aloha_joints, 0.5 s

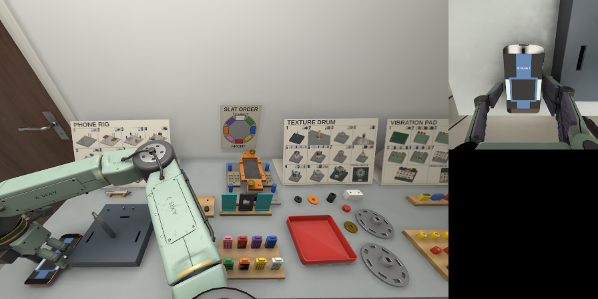R joints -22 101 -94 93 -79 86 114, 424 509 31, 0 0 -100, 1 -100 0, 75. Torso joints 612. Base. Head 0 36. Camera 244 0 558, 81 0 -59, 0 -100 0
[-0.390, 1.762, -1.638, 1.617, -1.383, 1.499, 1.985, 0.62, 0.612, 0.000, 0.000, 0.000, 0.001, 0.628]

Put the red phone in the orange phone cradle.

[-0.388, 1.761, -1.639, 1.619, -1.384, 1.496, 1.993, 0.52, 0.612, 0.000, 0.000, 0.000, 0.002, 0.629]
